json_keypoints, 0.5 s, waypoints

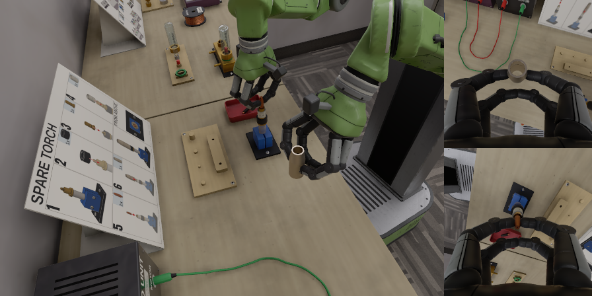R 539 -41 145, 0 0 -100, 98 18 0, 5, tips 19 -11 130, 18 10 131, -18 6 129, -18 -6 129. L 597 204 195, 56 1 -83, 2 -100 0, 20, tips 18 17 131, 18 -20 131, -18 -5 131, -18 5 131. Base. Camera 828 455 640, -22 -62 -75, -88 46 -12
{"right": {"points": [538.6, -40.6, 264.8, 526.6, -43.3, 144.8, 551.1, -38.7, 144.8], "thumb": [19.0, -10.6, 130.2], "index": [18.4, 10.3, 130.8], "middle": [-18.4, 6.2, 129.2], "ring": [-18.4, -5.6, 129.1]}, "left": {"points": [529.6, 202.8, 294.8, 596.9, 184.3, 195.1, 596.2, 224.7, 195.3], "thumb": [18.1, 16.5, 130.7], "index": [18.4, -19.9, 131.0], "middle": [-18.4, -5.0, 130.8], "ring": [-18.4, 5.3, 131.1]}, "base": [0.0, 0.0, 0.000]}

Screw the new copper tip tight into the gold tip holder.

{"right": {"points": [527.6, -40.2, 265.1, 518.4, -36.8, 145.0, 537.4, -44.0, 145.1], "thumb": [18.9, -3.0, 125.7], "index": [18.4, -2.8, 123.1], "middle": [-18.4, -4.0, 123.0], "ring": [-18.4, 4.0, 123.7]}, "left": {"points": [529.4, 203.1, 294.8, 596.5, 192.1, 195.1, 596.0, 217.4, 195.2], "thumb": [18.8, 8.5, 125.9], "index": [20.4, -7.8, 125.9], "middle": [-18.4, 6.9, 123.6], "ring": [-18.4, -6.7, 124.0]}, "base": [-0.1, 0.0, 0.000]}
